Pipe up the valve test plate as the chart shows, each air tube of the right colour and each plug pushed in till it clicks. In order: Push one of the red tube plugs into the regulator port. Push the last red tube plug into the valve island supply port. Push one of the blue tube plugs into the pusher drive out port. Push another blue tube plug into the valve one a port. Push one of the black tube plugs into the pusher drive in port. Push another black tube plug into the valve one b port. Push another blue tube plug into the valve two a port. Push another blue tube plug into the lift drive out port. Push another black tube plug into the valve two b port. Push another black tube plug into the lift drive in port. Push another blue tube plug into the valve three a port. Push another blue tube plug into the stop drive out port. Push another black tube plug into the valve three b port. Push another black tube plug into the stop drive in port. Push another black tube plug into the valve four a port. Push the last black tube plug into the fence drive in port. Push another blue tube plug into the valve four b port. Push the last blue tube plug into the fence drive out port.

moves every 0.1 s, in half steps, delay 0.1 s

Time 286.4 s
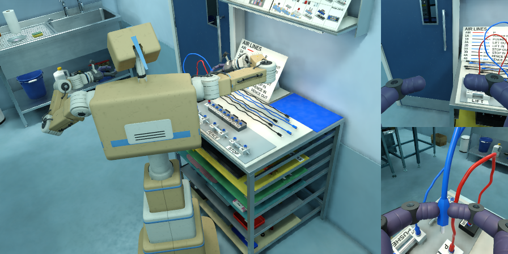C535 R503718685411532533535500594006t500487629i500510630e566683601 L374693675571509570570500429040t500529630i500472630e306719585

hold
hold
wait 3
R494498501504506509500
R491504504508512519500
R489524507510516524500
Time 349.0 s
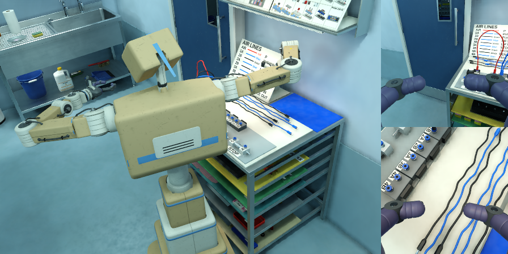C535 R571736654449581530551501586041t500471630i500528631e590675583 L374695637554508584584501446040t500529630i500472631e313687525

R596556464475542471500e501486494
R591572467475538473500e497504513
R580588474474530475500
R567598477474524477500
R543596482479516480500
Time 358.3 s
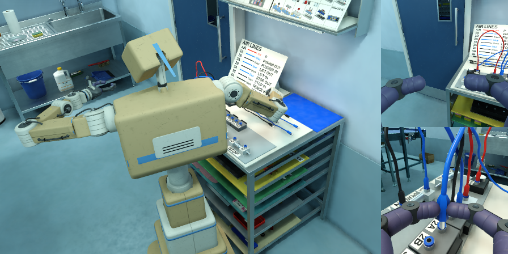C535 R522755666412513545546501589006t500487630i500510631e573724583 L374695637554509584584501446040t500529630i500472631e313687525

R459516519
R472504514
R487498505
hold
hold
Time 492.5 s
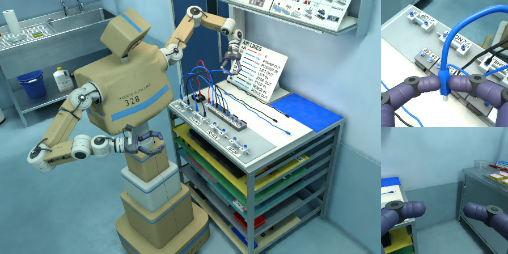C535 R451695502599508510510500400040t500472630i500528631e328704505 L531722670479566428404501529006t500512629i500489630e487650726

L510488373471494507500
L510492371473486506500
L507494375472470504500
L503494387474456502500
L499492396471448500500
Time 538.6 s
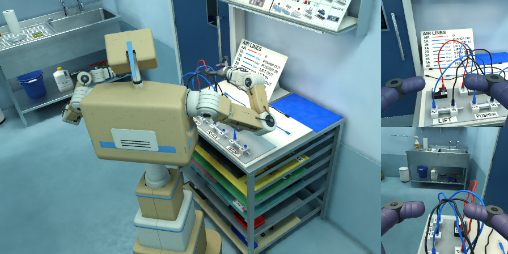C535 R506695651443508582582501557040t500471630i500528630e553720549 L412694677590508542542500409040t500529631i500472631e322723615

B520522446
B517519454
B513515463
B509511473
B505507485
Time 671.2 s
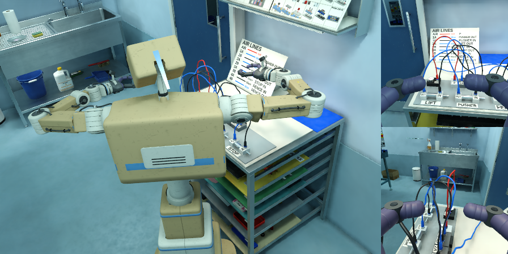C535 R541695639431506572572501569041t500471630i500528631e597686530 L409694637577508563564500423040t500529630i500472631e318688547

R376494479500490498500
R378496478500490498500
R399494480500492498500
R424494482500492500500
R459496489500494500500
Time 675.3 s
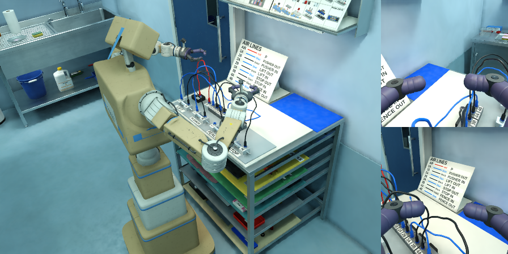C535 R539694593526507596597501474041t500471630i500528631e496696476 L499694683591508458458500409040t500529630i500472631e377688725

B487524453
B485528444
B483531438
B482534431
B482536428
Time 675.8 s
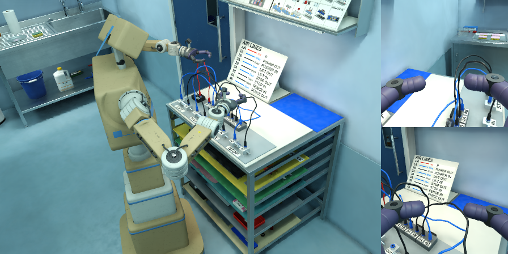C535 R524694578544507589589501455041t500471630i500528631e461696472 L504694674580508441441500419040t500529630i500472631e392688739

B480539424
B479541419
B479541418
B479541418
B479541419
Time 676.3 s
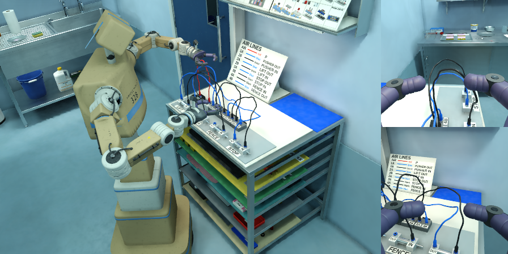C535 R499694561569507572573501431041t500471630i500528631e409696478 L507694659560508420420500440040t500529630i500472631e419688753

B480540421
B480540421
B481537426
B482535431
R498498498 B483532436
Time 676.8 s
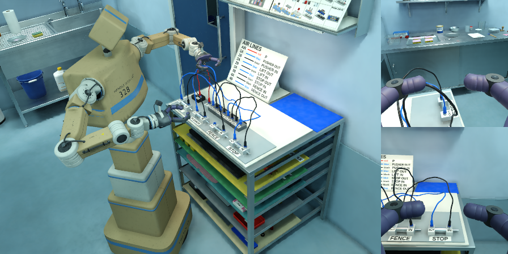C535 R470694553587507549549501413041t500471630i500528631e359696500 L506694644534508406406500466040t500529630i500472631e449688760

B485528443
B486526449
B488522457
B491517465
B493512475
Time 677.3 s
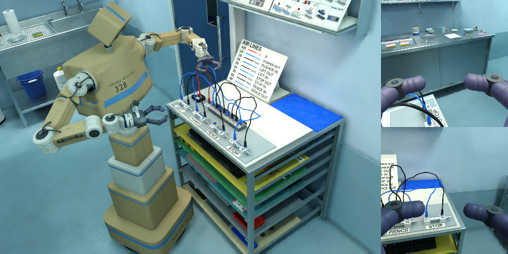C535 R450694552595507532532501405041t500471630i500528631e329696523 L503694635515508402401500485040t500529630i500472631e471688759

B495508484
hold
hold
hold
hold
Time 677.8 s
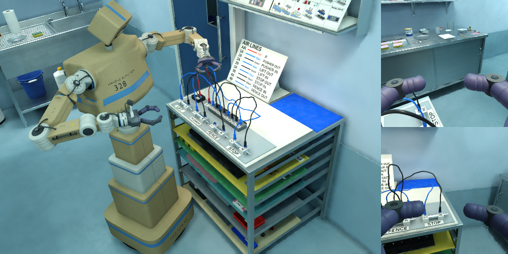C535 R446694552596507528528501404041t500471630i500528631e322696530 L502694633511508401401500489040t500529630i500472631e476688758

hold
L500496520508506500500e495514503
L506496544516512500500e488518511
L512498579519516502500e478490530
L514498608516518500500
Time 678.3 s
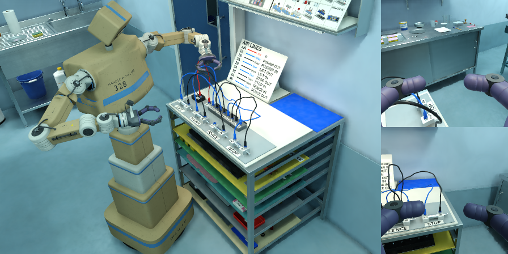C535 R446694552596507528528501404041t500471630i500528631e322696530 L503694637507514401400501493040t500529630i500472631e474690760

L515502622512518499500
L515508622506516501500
L518516619504512501500
L521522620504508499500
L518524617504506499500
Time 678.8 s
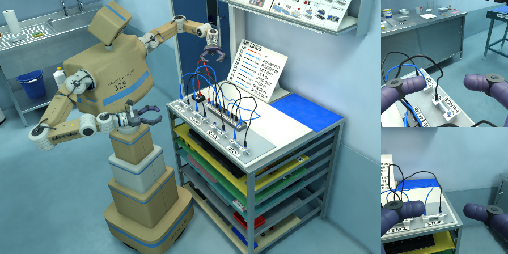C535 R446694552596507528528501404041t500471630i500528631e322696530 L508697671493524403400500507040t500529630i500472631e462675773

L516526617506504499500
L516534615506502499500
L518544615508500498500
L518552609510500500500
L518556607512500499500
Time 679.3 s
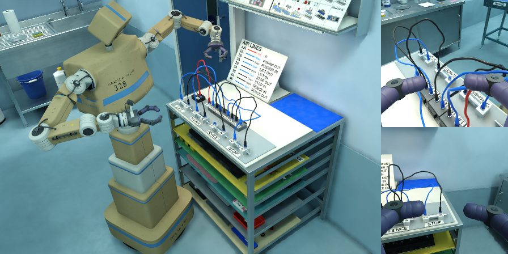C535 R446694552596507528528501404041t500471630i500528631e322696530 L513707702492529405400501509040t500529630i500472631e456667776

L515560605516500498500
L512564600522498497500
L509570596530498497500
L508574592540500497500
L506576583546502496500
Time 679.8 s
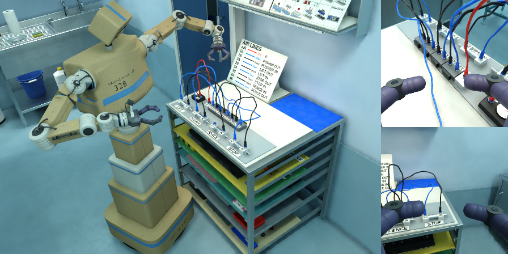C535 R446694552596507528528501404041t500471630i500528631e322696530 L518726729493547412400500508040t500529630i500472631e461668773

L506580572552502494500
L506580554554504494500
L504574536554504494500
L500570520556502494500
L498564511556502494500
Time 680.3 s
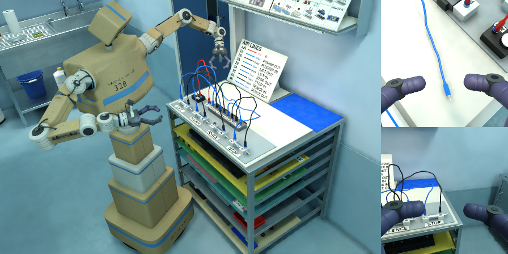C535 R446694552596507528528501404041t500471630i500528631e322696530 L520749745494582443401500511040t500529630i500472631e469662765

L497566503556502492500
L495568497554500492500
L493568495550500493500
L495560495540500495500
L497546497530500495500
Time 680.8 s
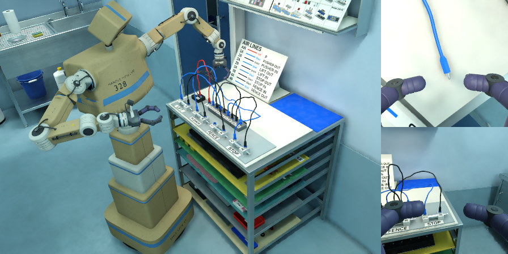C535 R446694552596507528528501404041t500471630i500528631e322696530 L520769747498599486401500512040t500529630i500472631e479655748

L498532498521500495500e520518471
L498514500512500497500e508512490
hold
hold
hold
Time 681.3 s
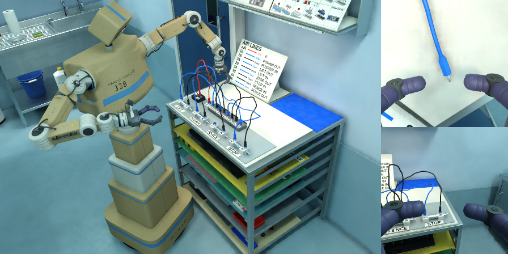C535 R446694552596507528528501404041t500471630i500528631e322696530 L520775747500600499401500512040t500529630i500472631e483658742

hold
hold
hold
L498494500
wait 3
R498500500
R498508500e507526503 L498496500e500502498
R496518501e510548506 Le496504499
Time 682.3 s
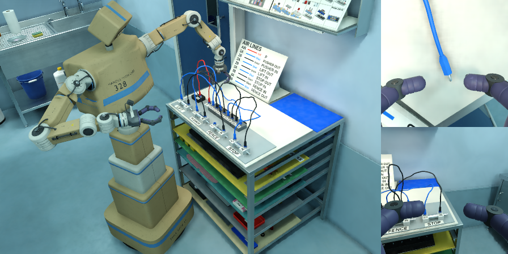C535 R446694552596507528528501404041t500471630i500528631e322696530 L520775747500600499401500512040t500529630i500472631e483658742

R496526499e510558506 Le493506497
R496528499e512558506 Le491506498
R498528500e512556506 Le493508497
R498524500e512552506 Le493508497
R496516501e510542506 L496498501
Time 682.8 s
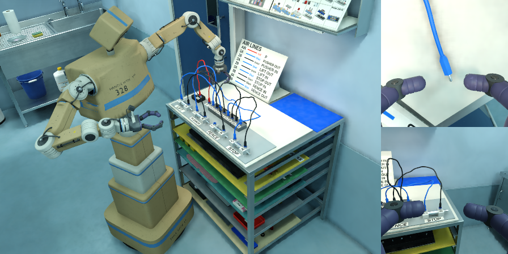C535 R446702552596507528528501404041t500471630i500528631e324710532 L520775747501600499401501512040t500529630i500472631e481659742

R496506501e512532508
Re509516504
hold
hold
hold
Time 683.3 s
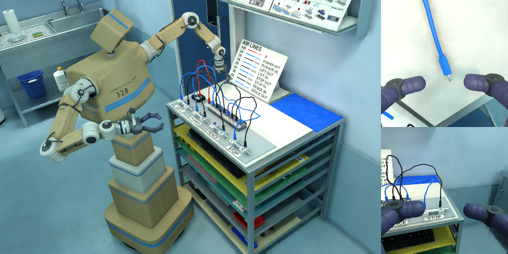C535 R446704552596507528528501404041t500471630i500528631e325717533 L520775747500600499401500512040t500529630i500472631e480660742

L498504500502490500500t500493500i500505500
L498510500502480500500
L498514500500478498500i500505500
L496514501500478498500i500505500e500520518
L496514501500476500500t500499500i500504500e498520519
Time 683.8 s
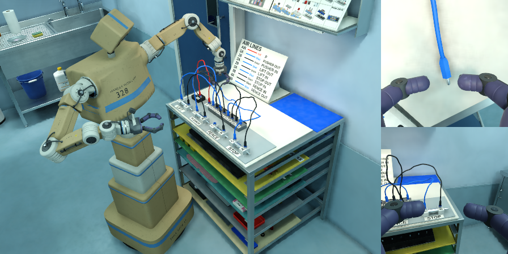C535 R446704552596507528528501404041t500471630i500528631e325717533 L520778747501600500400501499029t500522630i500477631e481662743

L496514501500478500500t500499500e501522514
L496520501500486500500t500501499i500502499e503526512
L498526500t500498498i500507497
L498526500t500500499i500502499
L498520500t500497499i500505498
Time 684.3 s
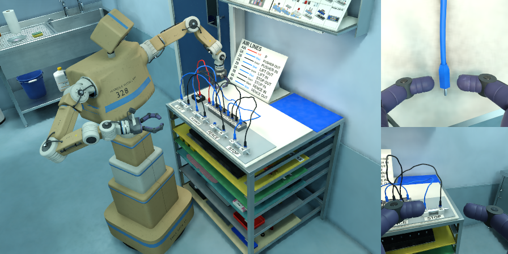C535 R446704552596507528528501404041t500471630i500528631e325717533 L520783747500600500401500486023t500521629i500482630e481669747

L496512501t500500502i500497502
L496504501t500500501
L496500501
L498498500
hold
Lt500494500i500505500
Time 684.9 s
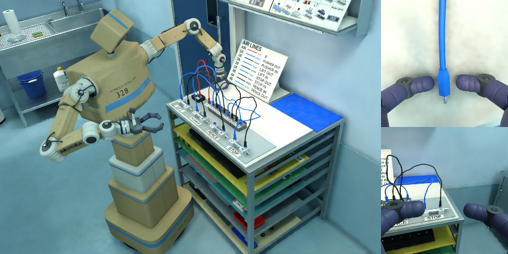C535 R446704552596507528528501404041t500471630i500528631e325717533 L520787748500600500401500486022t500520630i500482630e482671747

hold
hold
Lt500497500i500505500
Lt500498500i500505500
Lt500497500i500505500
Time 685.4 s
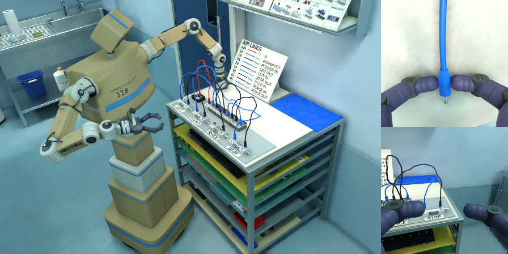C535 R446704552596507528528501404041t500471630i500528631e325717533 L520787747501600500401501486010t500514630i500487631e482671747

Lt500500499i500503498
Lt500496497i500508495
R498488498e509504504 L498488498t500493494i500513491e494504520
R496470499e514498509 L498470498t500492495e486500536
R496458501e514486509 L498458500t500491496i500513493e487490532
